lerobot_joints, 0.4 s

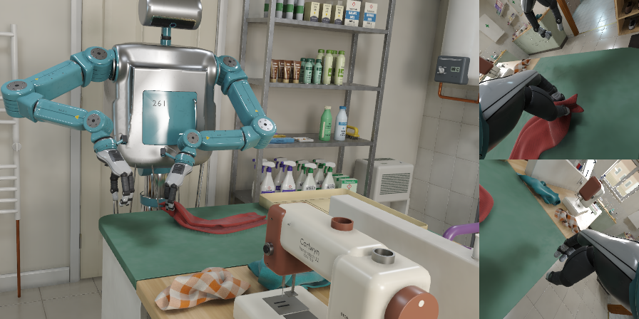R joints 51 61 -69 113 41 -53 43, 465 -251 982, 0 0 -100, 96 29 0, 36, tips 15 21 124, 21 72 126, 4 72 126. L joints 52 15 -90 104 18 -67 64, 362 -67 914, -4 -6 -100, -84 54 0, 1, tips 15 -33 125, 22 -49 125, 7 -50 125. Torso joints 428. Base. Camera 1821 -576 1417, -87 44 -21, 44 90 7
{"right_j1.pos": 50.9, "right_j2.pos": 60.7, "right_j3.pos": -68.5, "right_j4.pos": 113.2, "right_j5.pos": 41.5, "right_j6.pos": -53.5, "right_j7.pos": 42.8, "right_grip.pos": 37, "right_thumb_x.pos": 14.9, "right_thumb_y.pos": 21.5, "right_thumb_z.pos": 124.4, "right_index_x.pos": 21.4, "right_index_y.pos": 71.7, "right_index_z.pos": 125.5, "right_middle_x.pos": 3.9, "right_middle_y.pos": 72.3, "right_middle_z.pos": 125.5, "left_j1.pos": 51.6, "left_j2.pos": 15.0, "left_j3.pos": -90.2, "left_j4.pos": 103.5, "left_j5.pos": 17.9, "left_j6.pos": -66.9, "left_j7.pos": 64.5, "left_grip.pos": 1, "left_thumb_x.pos": 15.3, "left_thumb_y.pos": -33.4, "left_thumb_z.pos": 125.0, "left_index_x.pos": 21.8, "left_index_y.pos": -49.5, "left_index_z.pos": 125.4, "left_middle_x.pos": 7.1, "left_middle_y.pos": -50.0, "left_middle_z.pos": 125.5, "t1.pos": 428.4, "forward.pos": 0.0, "left.pos": 0.0, "turn_left.pos": 0.0}

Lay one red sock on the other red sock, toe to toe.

{"right_j1.pos": 50.9, "right_j2.pos": 60.6, "right_j3.pos": -68.5, "right_j4.pos": 113.1, "right_j5.pos": 41.4, "right_j6.pos": -53.5, "right_j7.pos": 42.9, "right_grip.pos": 37, "right_thumb_x.pos": 14.9, "right_thumb_y.pos": 21.1, "right_thumb_z.pos": 124.6, "right_index_x.pos": 21.3, "right_index_y.pos": 72.3, "right_index_z.pos": 125.5, "right_middle_x.pos": 3.8, "right_middle_y.pos": 72.2, "right_middle_z.pos": 125.0, "left_j1.pos": 53.1, "left_j2.pos": 22.7, "left_j3.pos": -85.2, "left_j4.pos": 108.9, "left_j5.pos": 24.9, "left_j6.pos": -62.0, "left_j7.pos": 66.2, "left_grip.pos": 0, "left_thumb_x.pos": 19.1, "left_thumb_y.pos": -69.5, "left_thumb_z.pos": 108.0, "left_index_x.pos": 17.9, "left_index_y.pos": -27.0, "left_index_z.pos": 113.4, "left_middle_x.pos": 4.7, "left_middle_y.pos": -38.7, "left_middle_z.pos": 119.1, "t1.pos": 428.7, "forward.pos": -0.1, "left.pos": 0.2, "turn_left.pos": 0.0}
